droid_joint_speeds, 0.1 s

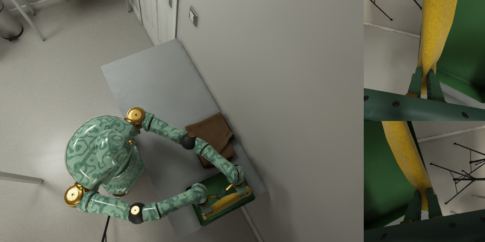R joints 123 -12 -101 43 -129 96 -26, 720 44 937, 51 -13 -85, 67 -56 49, 13. L joints 108 12 -53 31 82 -90 -87, 830 218 936, 52 -11 -85, -67 57 -48, 11. Torso joints 151. Base. Camera 505 -29 2224, -12 31 -94, 85 53 6

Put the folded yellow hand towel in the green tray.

[-0.13, 0.01, -0.09, 0.03, -0.10, -0.12, 0.15, 0.94, -0.24, 0.12, -0.04, 0.35, -0.14, 0.22, 0.05, 0.93, 0.000, 0.000, 0.000, 0.00]
